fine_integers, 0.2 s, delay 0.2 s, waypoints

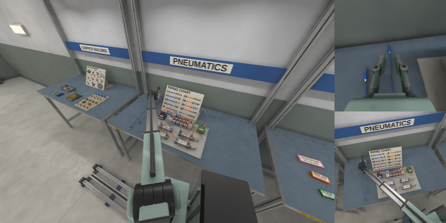R 376 -1064 71, -24 -77 -59, -96 30 0, 24. Base. Camera -22 88 852, 20 -74 -65, -96 -27 0
37552,-106387,7054,13620,-18418,6882,2444,0,0,0

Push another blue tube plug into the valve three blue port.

37470,-106848,6793,13805,-18225,7183,2443,20,-7,3
